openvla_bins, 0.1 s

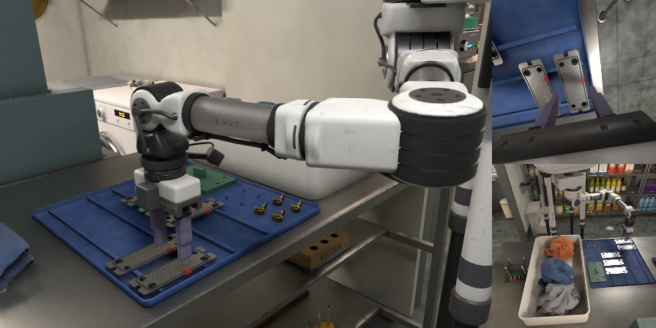R -119 129 679, 2 94 33, 71 22 -67, 54. Base. Camera 403, -3 -94 -33

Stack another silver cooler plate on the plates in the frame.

133 138 127 125 130 123 125 128 128 128
